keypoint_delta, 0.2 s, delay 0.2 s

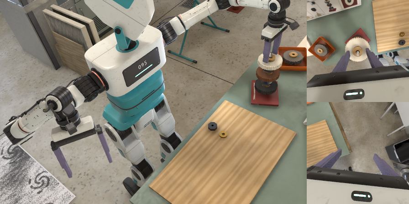R -345 827 520, 11 94 -32, -95 0 -32, 128. L 395 913 1073, 0 100 0, -72 0 -69, 64. Camera 1166, -11 72 68, 99 15 0

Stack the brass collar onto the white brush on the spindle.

R500500500 L499463499500500500500500499
